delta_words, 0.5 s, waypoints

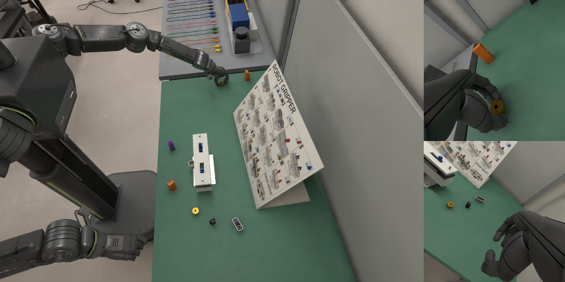R -265 710 134, 0 100 0, 100 0 8, 9, tips 15 24 91, 15 54 91, 5 37 62, -8 34 56, -18 33 50. L -8 894 969, 0 100 0, -89 0 -45, 26, tips 13 -20 104, 20 -58 105, 5 -58 105, -8 -34 56, -18 -33 50. Base. Camera 912, -5 83 56, 100 7 0

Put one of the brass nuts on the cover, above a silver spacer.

R open 1t500500500i500500500m500500500r500500500l500500499 L right 0 close 20t500497500i500508500m500504500r501500500l500500500 B500500500
